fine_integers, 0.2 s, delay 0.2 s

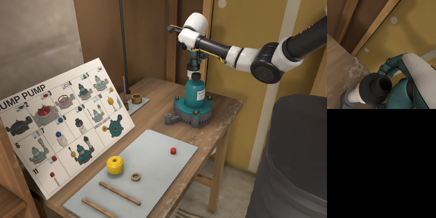R 467 -585 980, 0 0 -100, 4 -100 0, 45, tips 7 15 124, 24 77 126, 6 73 124, -10 42 56, -22 42 51. Base. Camera 174 446 1410, 34 -78 -52, -92 -40 0
46726,-58497,98035,-31393,-701,22,4466,713,1520,12359,2432,7693,12551,621,7278,12414,-1043,4250,5595,-2205,4182,5083,0,0,0

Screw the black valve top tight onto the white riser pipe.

46989,-58403,98132,-31414,253,-22,2847,2621,3846,11966,2135,6410,12256,509,6780,12320,-1017,4213,5615,-2137,4094,5138,-11,9,8
